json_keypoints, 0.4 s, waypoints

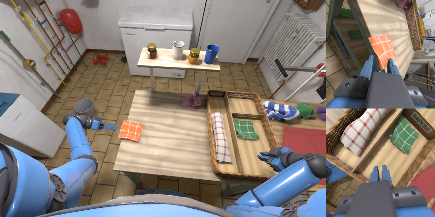R 360 -444 134, 40 15 -91, 73 -66 21, 12. L 483 350 49, 19 -81 -56, -52 -57 64, 42. Base. Head 6 54. Camera 103 7 817, 58 6 -81, 10 -99 0
{"right": {"points": [312.1, -461.8, 243.1, 348.1, -433.7, 131.0, 371.4, -454.7, 137.8]}, "left": {"points": [460.4, 447.1, 116.0, 466.9, 332.8, 68.4, 498.9, 367.9, 28.8]}, "base": [0.0, 0.0, 0.000], "head": [0.100, 0.946]}

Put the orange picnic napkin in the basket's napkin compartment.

{"right": {"points": [311.9, -461.9, 243.3, 347.9, -433.8, 131.2, 371.2, -454.8, 138.0]}, "left": {"points": [456.5, 461.5, 87.9, 474.7, 341.7, 62.0, 490.8, 371.2, 10.3]}}
